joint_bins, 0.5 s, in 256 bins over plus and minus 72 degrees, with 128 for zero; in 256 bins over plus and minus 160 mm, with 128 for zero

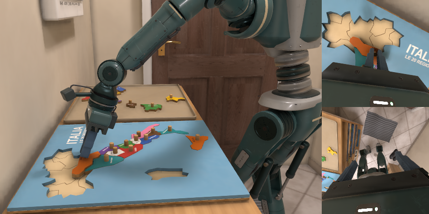R joints 96 34 -61 118 -69 115 -90, 332 -120 331, 0 0 -100, 0 -100 0, 110. L joints 64 122 -117 78 -68 26 -162, 37 780 39, 12 35 -93, 94 -34 -1, 10. Torso joints 444. Base. Camera -607 1014 375, 77 -55 -32, -59 -81 0

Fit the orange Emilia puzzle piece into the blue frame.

128 128 128 128 128 128 128 255 129 127 127 128 128 127 128 0 128 128 128 128
